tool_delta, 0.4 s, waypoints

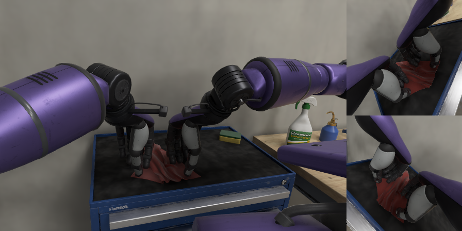R 50 405 689, -3 100 -1, -49 -1 87, 56, tips 27 41 218, 37 123 219, 7 123 219, -22 124 213, -48 127 191. L -85 405 664, 3 100 0, -17 0 -99, 20, tips 26 -59 218, 36 -105 220, 7 -105 219, -22 -106 213, -48 -109 191. Camera 431, 2 32 95, 100 -5 0

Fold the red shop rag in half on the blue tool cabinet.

R475496505499500514501t499500500i500500501m499500501r500500500l500500500 L493503505500500486501t500500500i500499500m500499500r500500500
